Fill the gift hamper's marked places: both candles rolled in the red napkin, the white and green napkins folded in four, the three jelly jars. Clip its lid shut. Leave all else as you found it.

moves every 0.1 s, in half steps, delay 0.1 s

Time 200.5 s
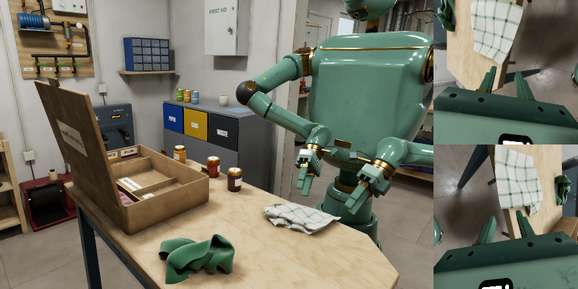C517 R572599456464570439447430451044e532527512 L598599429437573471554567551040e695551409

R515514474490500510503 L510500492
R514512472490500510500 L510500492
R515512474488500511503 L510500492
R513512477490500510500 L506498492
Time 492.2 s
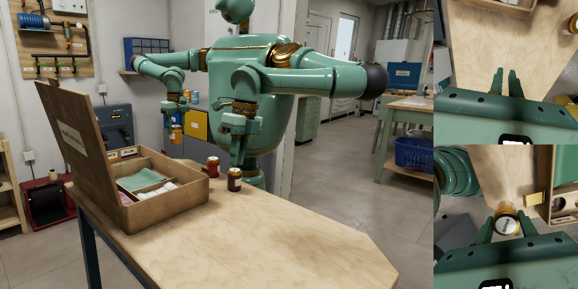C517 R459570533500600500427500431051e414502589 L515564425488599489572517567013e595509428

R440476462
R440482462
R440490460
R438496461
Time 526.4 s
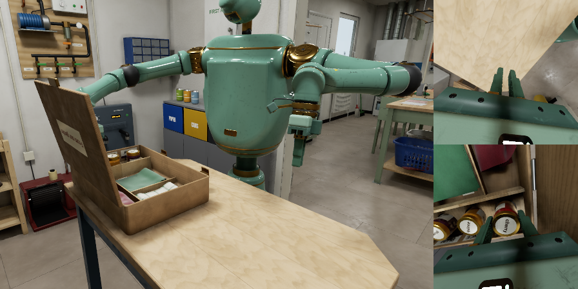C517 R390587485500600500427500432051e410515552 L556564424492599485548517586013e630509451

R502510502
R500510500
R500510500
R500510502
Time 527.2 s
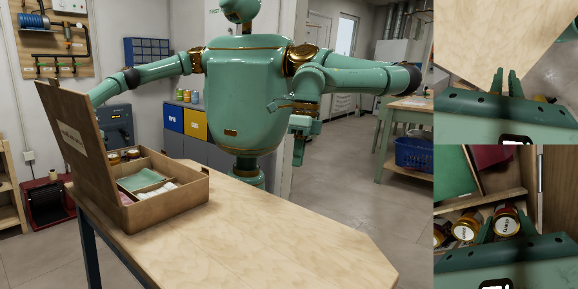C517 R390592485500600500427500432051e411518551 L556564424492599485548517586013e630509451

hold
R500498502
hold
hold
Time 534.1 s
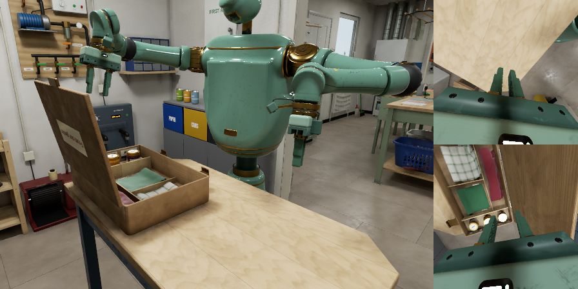C517 R409523470489596473430473434039e408488555 L556564424492599485548517586013e630509451

R495450458490498502496
R495450458488500503500
R492452457488500503500
R490458455490498502500
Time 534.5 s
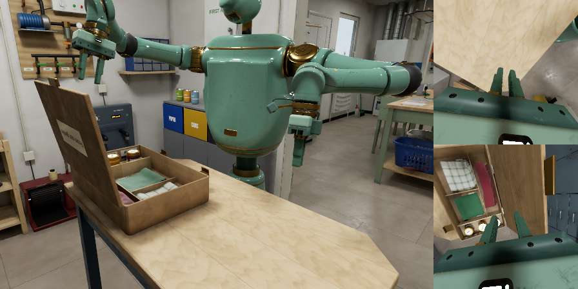C517 R408513461488593466431468435035e411484548 L556564424492599485548517586013e630509451

R489466451492498502500
R486474446492498502500
R485480442492498502503
R483484440492498502500
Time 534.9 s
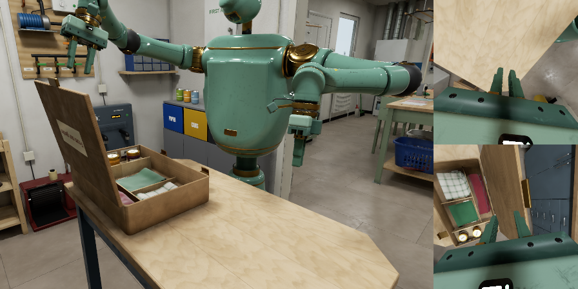C517 R406505450488591461432464436035e417482539 L556564424492599485548517586013e630509451

R481488443492500502500
R480492447492500502500
R481498451494500501503
R481502459496500501503
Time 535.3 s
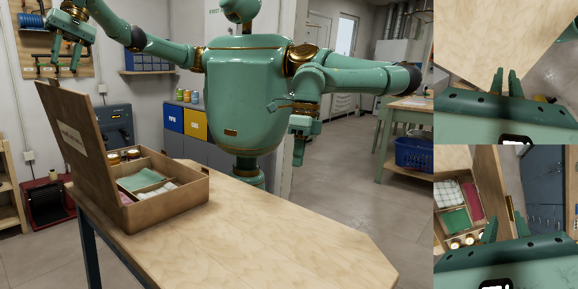C517 R402503438489589457433461437035e427480528 L556564424492599485548517586013e630509451

R484508473498500502496
R491508488e554488465
Re524496487
hold
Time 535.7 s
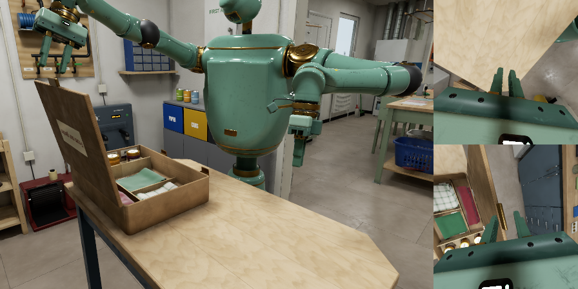C517 R399504432489589456433460437034e441477517 L556564424492599485548517586013e630509451

hold
R500500500
hold
hold
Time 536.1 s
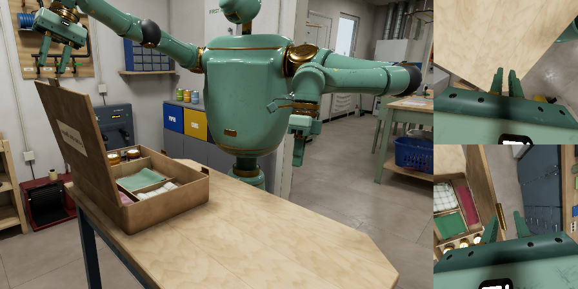C517 R399504432488589455433460437034e441477517 L556564424492599485548517586013e630509451

hold
hold
R498502498498500500500e478510511
R497510497497500503500e458520524
R496518499
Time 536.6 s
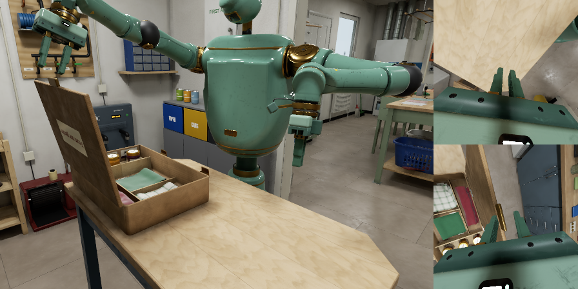C517 R399505432487588455433459438034e440477517 L556564424492599485548517586013e630509451

R498524500
R502526500
R502526502
R503522503
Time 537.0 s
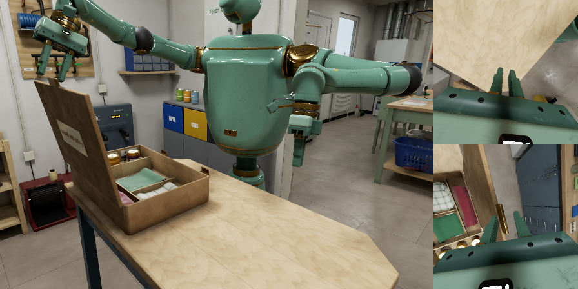C517 R399510431487588454434458438034e433482521 L556564424492599485548517586013e630509451

R501516506500500498503
R503514505
R506508507500500500497
R508502506
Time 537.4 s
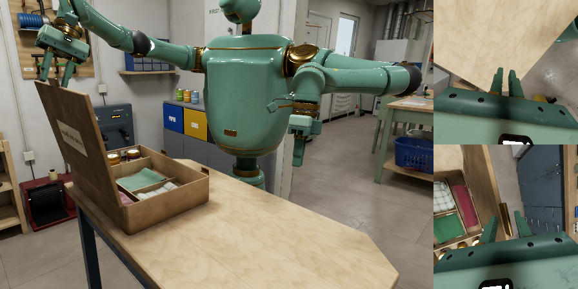C517 R399514432487588454433458438037e429485523 L556564424492599485548517586013e630509451

R508498508
R511496512500500502500
R516496515500502502497
R521494520500502502500
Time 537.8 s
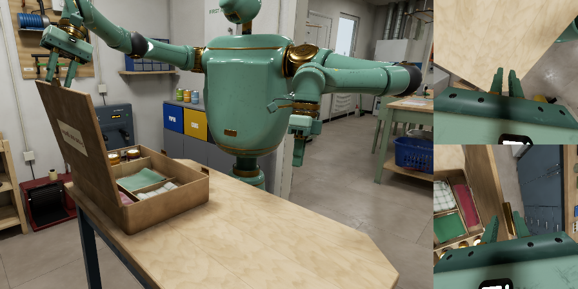C517 R401514434486588454434457438030e426486526 L556564424492599485548517586013e630509451

R526494525500500502500
R529494528501500504500
R531496530501502504496
R534496531501502504500
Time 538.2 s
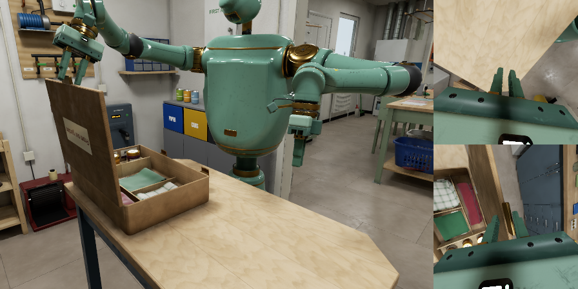C517 R406512439483587454434455439026e420486533 L556564424492599485548517586013e630509451

R534498533501502504500
R534498533503502503500
R537500535503502503496e487484525
R538500534501502506500e488484527
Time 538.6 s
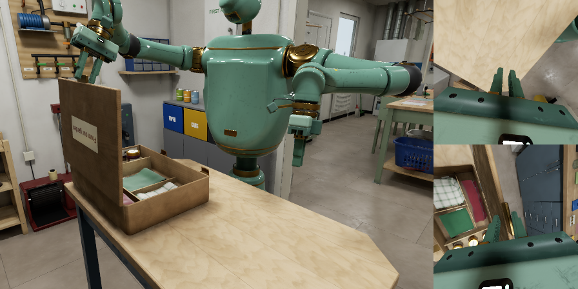C517 R413512446479587455435454440022e416486539 L556564424492599485548517586013e630509451

R538502534501502506500
R538506532
R536508533503502503500
R537510535501502506500
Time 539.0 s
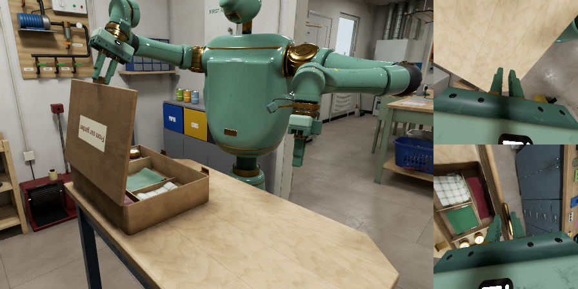C517 R422514454475586456436451441022e413483545 L556564424492599485548517586013e630509451

R537512535501502506496
R536514533501502506500
R534518531501502506500
R536520531499502506500
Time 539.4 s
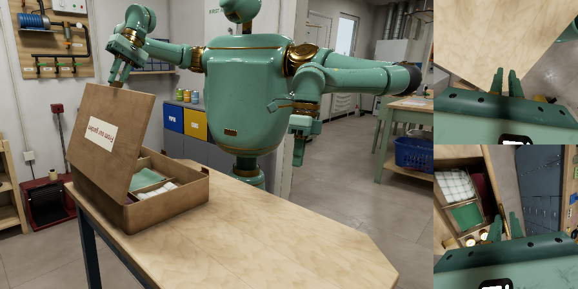C517 R429516460471585457437449442018e412482547 L556564424492599485548517586013e630509451

R536522533499502506500
R534524533499502506500
R534526531500504508503
R533528529500504508500
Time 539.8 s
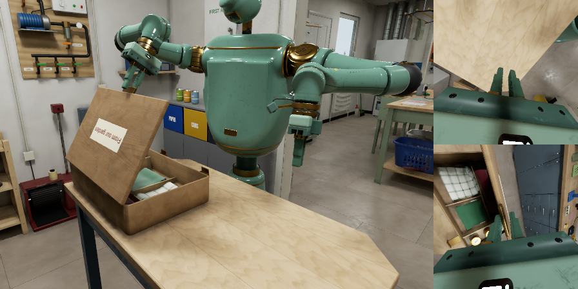C517 R436521467466583456439445443018e412481549 L556564424492599485548517586013e630509451

R533528529499502506497
R531530530499502506500
R531534530499502506500
R531536528500504508500
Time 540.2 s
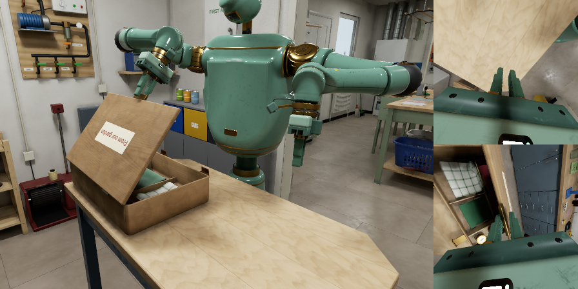C517 R443528473460581456441441445016e413480548 L556564424492599485548517586013e630509451

R528536526498504509500
R528538524497502507500
R528540524497502507505
R526542525
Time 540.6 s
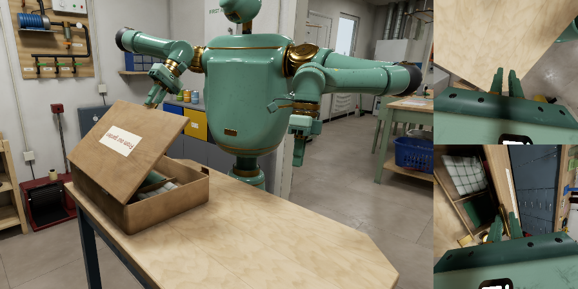C517 R449536478455577456443437448019e415480544 L556564424492599485548517586013e630509451

R526542523497500505500
R523544521497500505500
R521544520497500505500
R520544518497500503500
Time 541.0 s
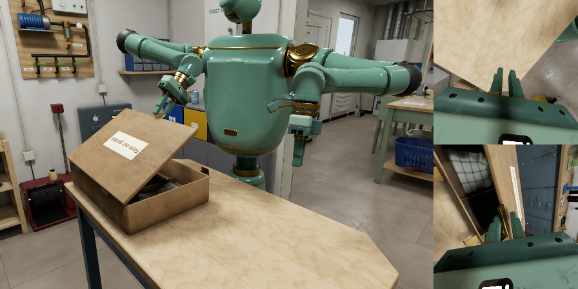C517 R454545483452575454445433449021e417483539 L556564424492599485548517586013e630509451

R520544518497500503504
R518544516497500503500
R513542513497500505500
R513540511497500505500
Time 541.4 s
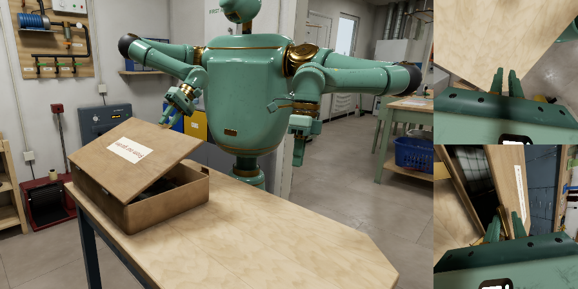C517 R457554486450572452447431451025e420487533 L556564424492599485548517586013e630509451

R511540512e510534481
R510538510497500503500
R508538508497500503504
R508534506497500503500
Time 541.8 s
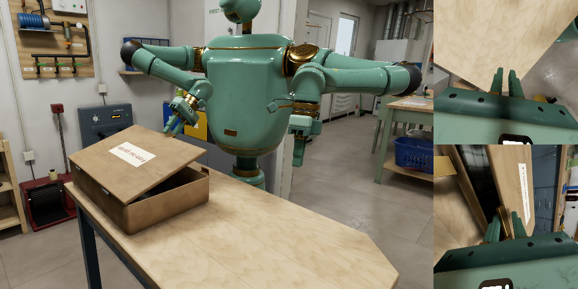C517 R460563489448569450449428453026e423493528 L556564424492599485548517586013e630509451

R505532505498500502500
R505530505498500502500
R503528505498500502500
R503526503
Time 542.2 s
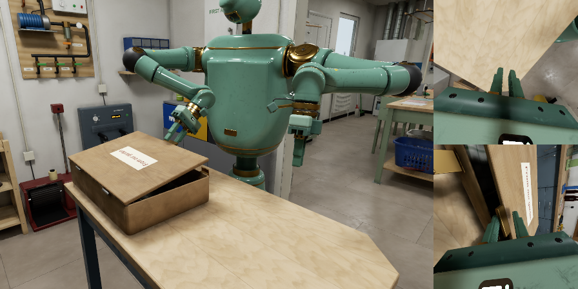C517 R461570490447568449450426454030e426499525 L556564424492599485548517586013e630509451

R503524503498500502500
R502522502
R502520502498500500500
R500516502498500500500
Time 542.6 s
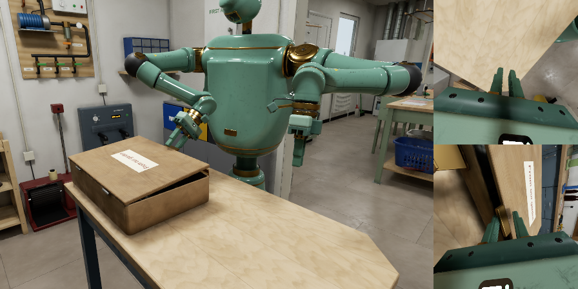C517 R461575490446567449451425455030e428504523 L556564424492599485548517586013e630509451

R500516502
R500514502498500502500
R500512502
R500512502
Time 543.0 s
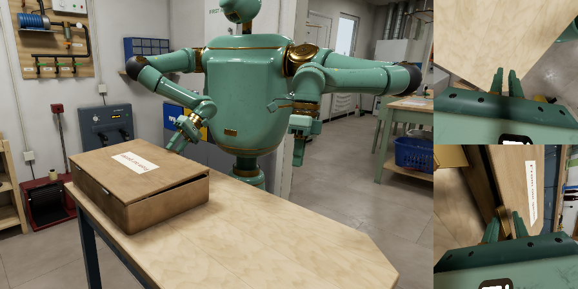C517 R461578490445565448452424456030e429507523 L556564424492599485548517586013e630509451

R500510500
R500510500498500500500
R500508500498500500504
R500510500
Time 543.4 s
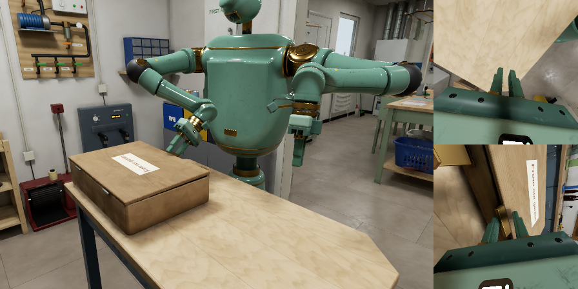C517 R462581490445565448452424456030e429509523 L556564424492599485548517586013e630509451

R500510502500500502497
R500508502
R500508500
R500508500
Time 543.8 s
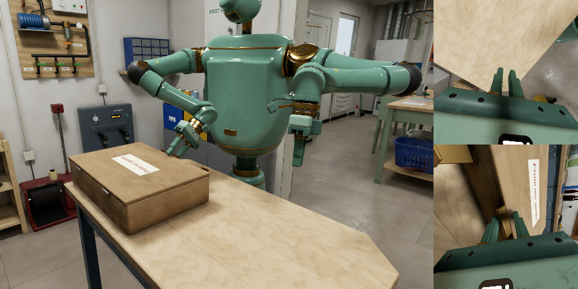C517 R462583490444564448453423456031e430511522 L556564424492599485548517586013e630509451

R500508500
R500510502
R500512502
R500512502502500498500
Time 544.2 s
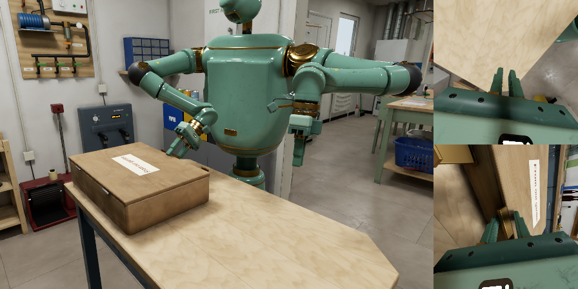C517 R462583490444563447454423457033e430512522 L556564425492599485548517586013e630509451

hold
hold
R499508504503500497507
R499506504503500497511
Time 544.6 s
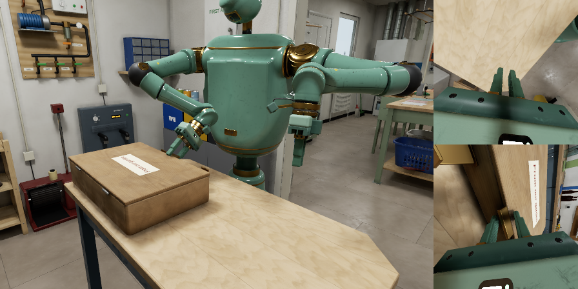C517 R462584490444563447454422457041e431512522 L556564425492599485548517586013e630509451

R498498500
R500492502
R503492503
hold
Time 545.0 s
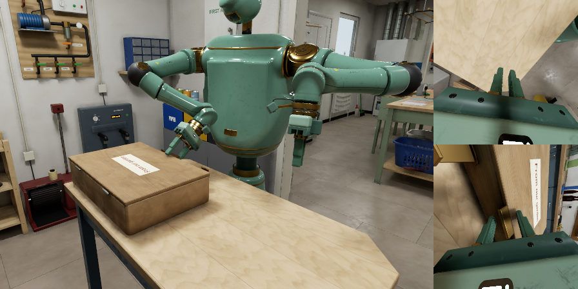C517 R461584490444564447453423457044e430512522 L556564424492599485548517586013e630509451

hold
R500498500
hold
hold
B499500499
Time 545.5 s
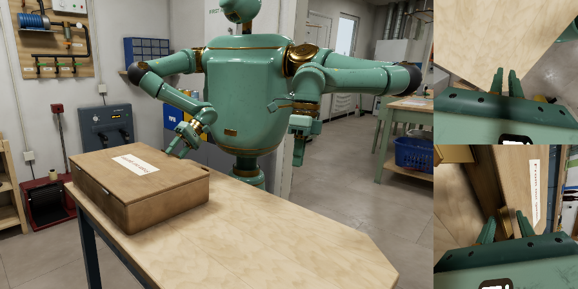C517 R462583490444564447453423456044e430511522 L556564424492599485548517586013e630509451

B491499491
B476497476
B461496461
B451496451
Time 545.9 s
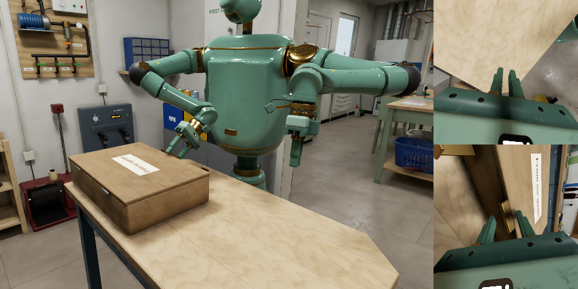C517 R461584496443564449451424458044e431511530 L553564427491599486551516584013e629509452

B449496449
B454496454
B466496466
B482498482
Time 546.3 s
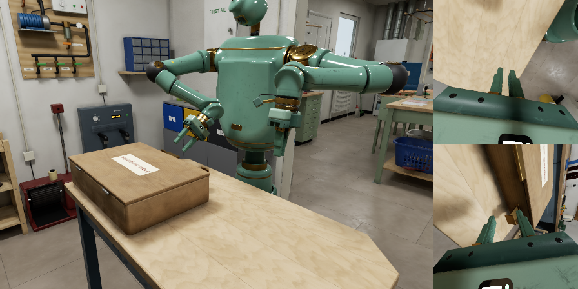C517 R465583525436564457446423465044e439511562 L547563444489599487562517576013e625509458

hold
hold
hold
hold
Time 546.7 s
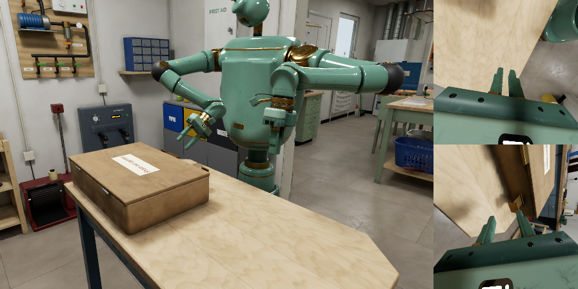C517 R466583531435564459445423467044e442511569 L545564447489599487565517574013e624509459

hold
hold
hold
hold
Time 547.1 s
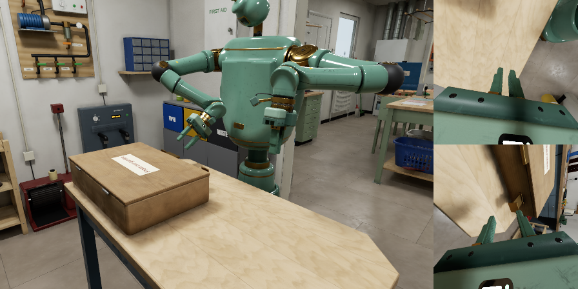C517 R466583531435564459445423467044e442511569 L545564448489599487565517574013e624509459

hold
R498500500 L494502508498500502500
R498504500500498500494 L485506516497500505500
R496508501e492510512 L477512524493502506500
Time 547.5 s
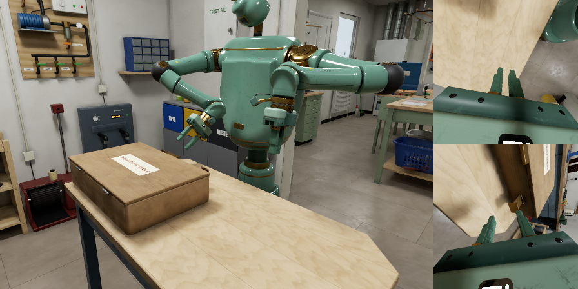C517 R466583531435564459445423467044e442511569 L545564448488598487565518574013e624509459

R494510501500496500495e492516518 L472516529492502508497
R492510500500496500500e490518521 L465518535492502508507
R489510498500496500494e489516523 L461520537490502510500
R489512498500496500500e489518523 L459522538488502511500
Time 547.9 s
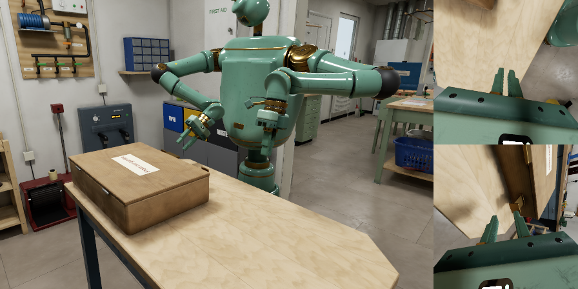C517 R465585531436564458446423465033e440514572 L539567454483597482564525572010e620513458

R490512500500496500495e491516523 L461524537488502511496
R492514502500494500500e492514520 L461524537488502511500
R492512500500494500494e492512520 L461524535490502512494
R490512500e492512520 L460524533490502512500
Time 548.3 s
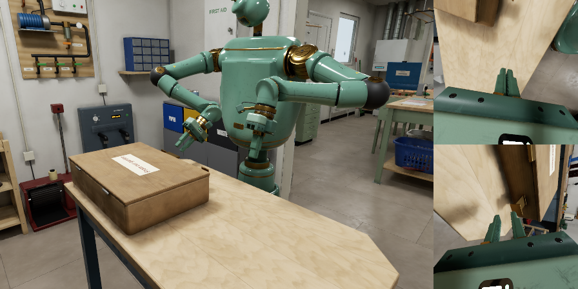C517 R463588531437564456447423463022e438517577 L530572461476593474563536569002e614520457

R490512500498496500495e492512520 L462526531488502511500
R492514500498494500500e494510518 L464526531488502511500
R490512500500494500496e494510520 L466528532488502511500
R490510500e494508518 L468526530489502513500
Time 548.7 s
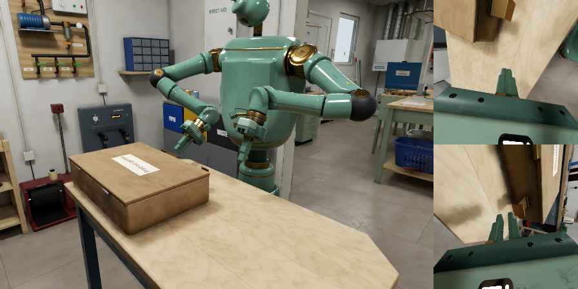C517 R461591530439564454449423462011e437520580 L522578468468589467561546565000e606529458

R492512500500496500495e494510518 L467528528489504513500
R491512498500496500500e494508518 L466528524490502510500
R489512498500496500500e494508518 L466528524488502511500
R490512500500496500500e494506518 L466528524488502511500
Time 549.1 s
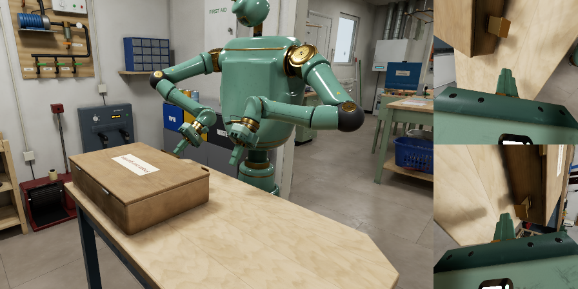C517 R459593530440564452450423460000e436522584 L515584473461583461558556560000e601539461

R492512500500494500500e494506520 L466530522488502511500
R492512500e496506517 L468532522488502511500
R492512500500496500500e496508517 L470534521490504512500
R491512498500496500500e496508517 L469532519490504512500
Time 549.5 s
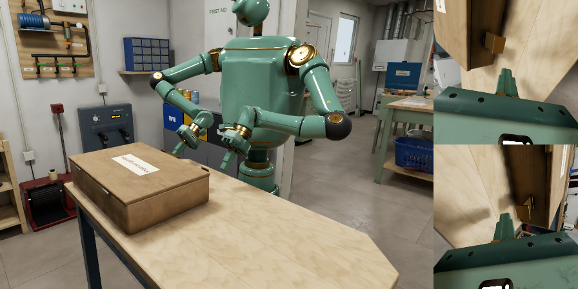C517 R457596530442564450451423459000e435523588 L508590478454576454554565554000e595546466

R491512498500494498500e496506517 L469532517488502511500
R492512500e496506517 L473530516490502510500
R492510502500496500500e498508517 L476526513492502508500
R496506501e499508515 L481520508494502508500
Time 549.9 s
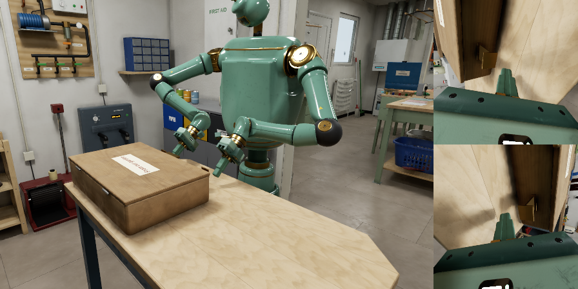C517 R455599530444565448452424457000e434525591 L501597481447569450549573548000e591552470

R496504501500498500500e501510512 L487516507495500505500
R498502500
L498502502
hold
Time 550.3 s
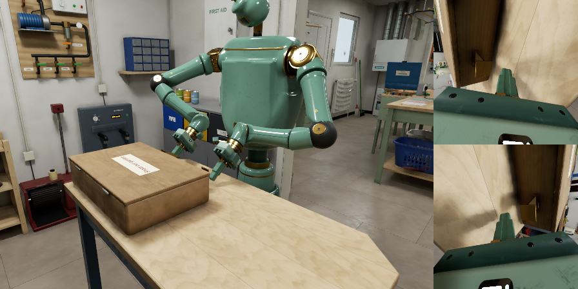C517 R454600530444564448453424456000e434527594 L498601483445565448547576545000e588555472

hold
R497500495 L497498497500502500500
R494502491e501508506 L492498492
R489502486e500510510 L489498486
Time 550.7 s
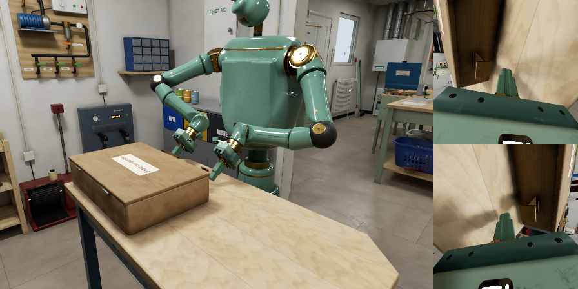C517 R453600529444564447453423456000e434527594 L497601482444565448547576544000e588554472

R485500487e500506510 L485498487
R485498487 L485498487
R485498487 L485498487
R487496489 L487496489
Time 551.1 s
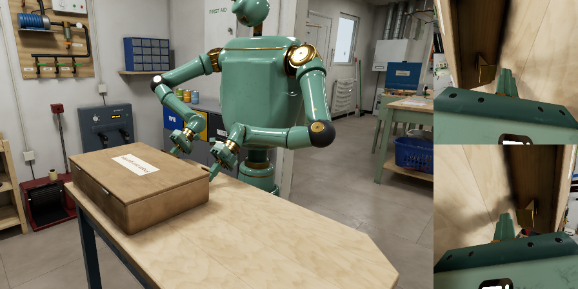C517 R450601526444564448453424456000e434528595 L494601479444565448547576544000e587553471

R492494492 L490494492
R495492495 L495492495
R498490498 L498490498
R500486500 L500486500
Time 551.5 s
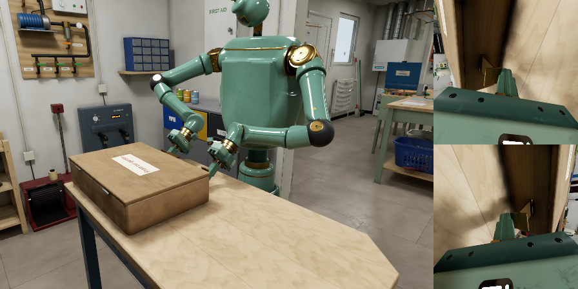C517 R449599524444564448453424456000e434526595 L493599478444565448547576545000e585553470

R500482502 L502482500
R500480502 L500480500
R500480500 L500480500
R500480500 L500480500
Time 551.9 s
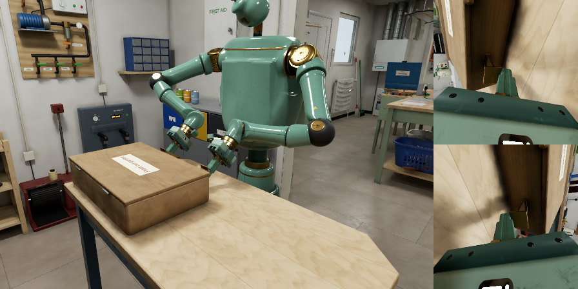C517 R449596525444565448453424456000e433525596 L493596478444565448547576545000e586552470

R500480498 L500480498
R497480497e495484497 L498480498
R497480497 L495480497
R495480497 L495480495
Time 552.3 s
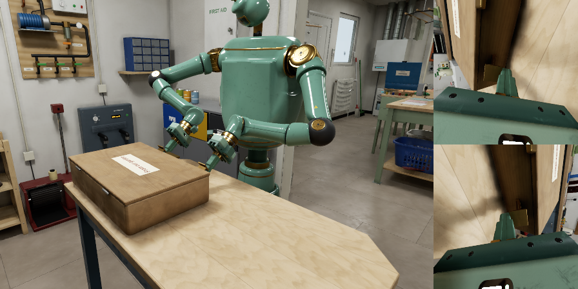C517 R448592524444564448453424456000e432522596 L492592477444565448547576545000e585551469

R495482495 L494482493
R492484494 L494484493498500500500
R494486493 L492484494
R492486494 L493486495
